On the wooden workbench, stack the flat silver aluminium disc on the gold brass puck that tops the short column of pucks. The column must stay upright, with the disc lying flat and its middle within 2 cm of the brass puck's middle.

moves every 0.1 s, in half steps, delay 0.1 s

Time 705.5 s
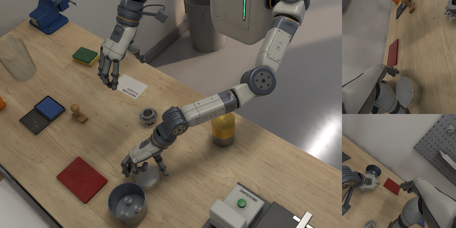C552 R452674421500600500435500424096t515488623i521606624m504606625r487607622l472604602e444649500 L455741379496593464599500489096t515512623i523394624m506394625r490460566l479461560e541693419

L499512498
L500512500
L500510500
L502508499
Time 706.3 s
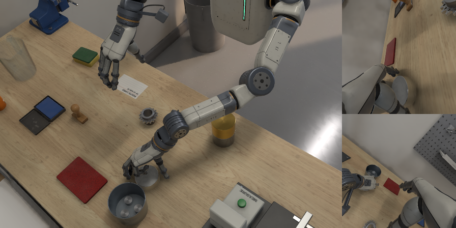C552 R452674421500600500435500424096t515488623i521606624m504606625r487607622l472604602e444649500 L455744379496593464599500489096t515512623i523395624m506394625r490460566l479461560e540694420

L498504501t500487503i500509503m500507501r500499498l500500498
Lt500492501i500508501m500505500r500499500l500500499
Li500505500m500504500l500500501
Lt500499499i500500499m500504500l500500501
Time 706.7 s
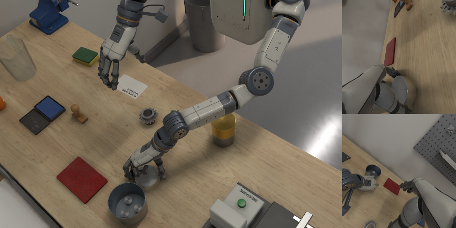C552 R452674421500600500435500424096t515488623i521606624m504606625r487607622l472604602e444649500 L455745379496593464599500489085t515502625i523404627m506400626r490460566l479461559e540694420

Lt500497500i500501499m500504500
Lt500495500i500503500m500504500
Lt500495500i500504500m500504500
Lt500496500i500504500m500504500
Lt500496500i500504500m500505500
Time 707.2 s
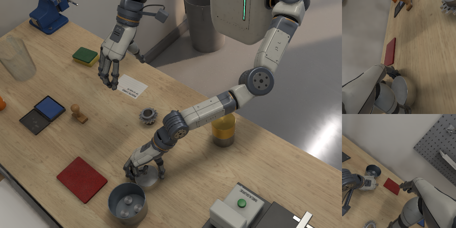C552 R452674421500600500435500424096t515488623i521606624m504606625r487607622l472604602e444649500 L455745379496593464599500489075t515497625i523408626m506406626r490459566l479461560e540694420

Lt500496500i500504500m501505500
Lt500499500i500499500m501505500
Lt500498500i500501500m500501500
Lt500484500i500508500m500507499r500500498l500500498
Lt501470497i499515500m499514498r500500497
Lt502464494i499518499m500517497l501500497
Lt502465495r500500497
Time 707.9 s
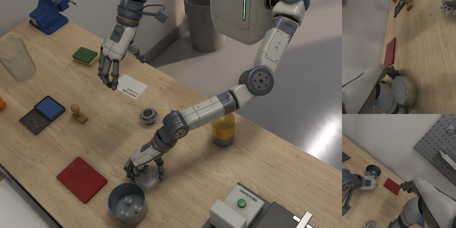C552 R452674421500600500435500424096t515488623i521606624m504606625r487607622l472604602e444649500 L455745379496593464599500489069t515494625i524411625m506410625r490459565l479461558e540694420

Lt502464494i499519499m500519497r500500497l501499497
hold
Lr500500497l500500498
Ll500500498
Lr500500497l500500498
L501498502
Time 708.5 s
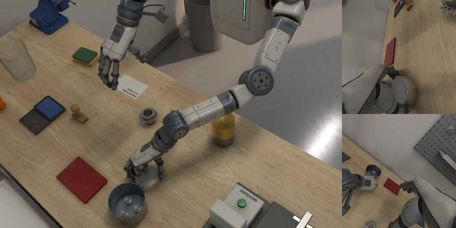C552 R452674421500600500435500424096t515488623i521606624m504606625r487607622l472604602e444649500 L455745379496593464599500489068t515493625i524411625m506410625r491460560l479460554e540694420

L501492502r499499498l500499498
L501484502
L503472503
L506466504r500499499l500499499
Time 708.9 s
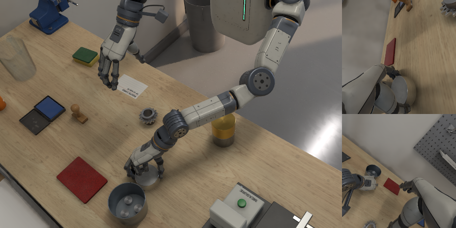C552 R452674421500600501435500424096t515488623i521606624m504606625r487607622l472604602e444649500 L455743380496593464599500489068t515493625i524411625m506410625r490459557l479459552e541694419

L508460503
L509456507
L514454509r500499499
L520454513
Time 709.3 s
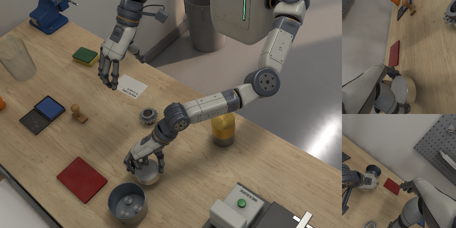C552 R452674421500600501435500424096t515488623i521606624m504606625r487607622l472604602e444649500 L457735381496593464599500489068t515493625i524411625m506410625r490458556l478458551e545693417

L526454516
L529454519
L534454521
L539454523
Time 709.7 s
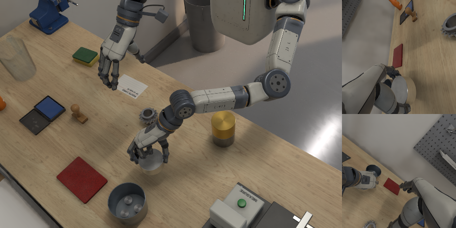C552 R452674421500600501435500424096t515488623i521606624m504606625r487607622l472604602e444649500 L462726384496593464599500489068t515493625i524411625m506410625r490457556l478458551e550692414

L545458525
L550462528
L553466531
L556468534
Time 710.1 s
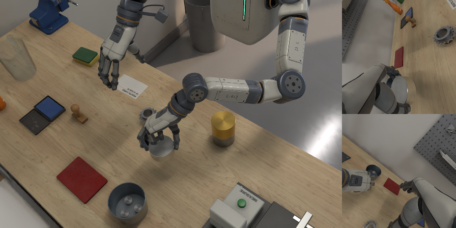C552 R452674421500600501435500424096t515488623i521606624m504606625r487607622l472604602e444649500 L473716390496593464599500489068t515493625i524411625m506410625r490457556l478458551e562692411

L556472534
L559476535e553490492
L559482535
L559486535
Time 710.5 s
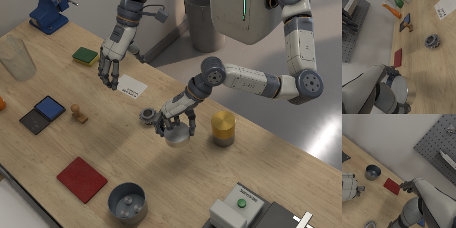C552 R452674421500600501435500424096t515488623i521606624m504606625r487607622l472604602e444650500 L485711398496593464599500489068t515493625i524411625m506410625r490457556l478458551e574691409

L558490533
L558494533t503464493i498519499
L553496531
L550498529
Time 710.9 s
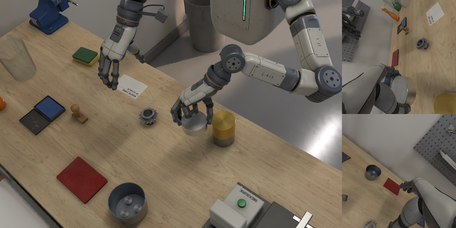C552 R452674421500600500435500424096t515488623i521606624m504606625r487607622l472604602e444650500 L498709405496593464599500489068t516493625i524411625m506410625r490457556l478458551e586690410

L550502528
L547506526
L542510524
L536510520
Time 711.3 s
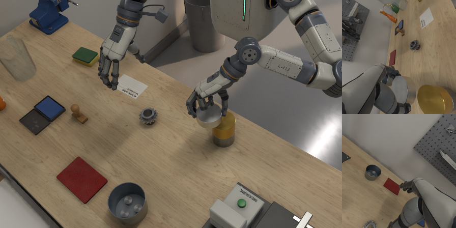C552 R452674421500600500435500424096t515488623i521606624m504606625r487607622l472604602e444650500 L508710411496593464599500489068t517493625i524411625m506410625r490457556l478458551e597687413

L530510516
L526512516
L522512513t500464494
L518510508
